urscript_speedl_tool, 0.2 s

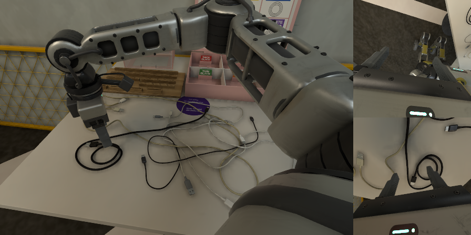R -189 322 302, 0 100 0, 44 0 -90, 70. L -377 -49 -146, 0 100 0, 77 0 64, 110. Base. Head -40 42. Camera 363, 0 67 74, 100 0 0

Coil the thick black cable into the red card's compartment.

speedl(in_tool([0.000, 0.003, -0.001, 0.00, 0.00, 0.02]), a=5) # right
rq_move(139) # right
speedl(in_tool([0.000, 0.000, 0.000, 0.00, 0.00, 0.00]), a=5) # left
rq_move(0) # left
set_base([0.000, 0.000, 0.00])
set_head([0.00, 0.00])
